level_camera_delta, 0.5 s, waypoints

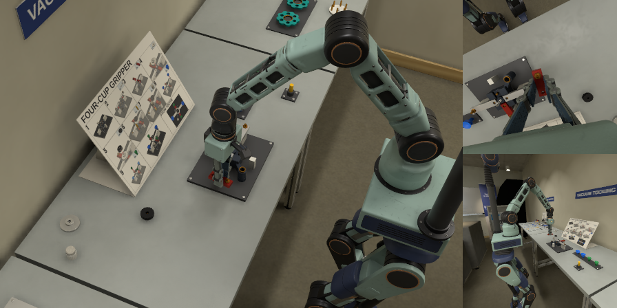R 20 1307 1035, 0 100 0, -50 0 -86, 21. Base. Camera 1424, 3 76 65, 100 -4 0

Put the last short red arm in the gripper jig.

R561497601500488499479 B500500500
